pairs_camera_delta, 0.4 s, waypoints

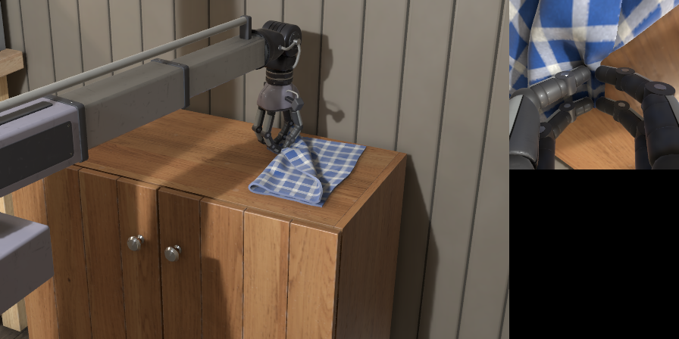R 51 -56 1914, -2 91 41, -85 20 -48, 4, tips 18 -11 144, 18 9 143, -18 9 143, -18 -9 143. Camera 1568, 1 -91 -42

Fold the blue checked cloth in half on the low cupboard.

position x=+5 y=-1 z=+3 rotation rx=+0.2 ry=-0.1 rz=+0.3 grip=-4 thumb thumb_x=+0 thumb_y=+5 thumb_z=+0 index index_x=+0 index_y=-8 index_z=-1 middle middle_x=+0 middle_y=-7 middle_z=-1 ring ring_x=+0 ring_y=+7 ring_z=-2
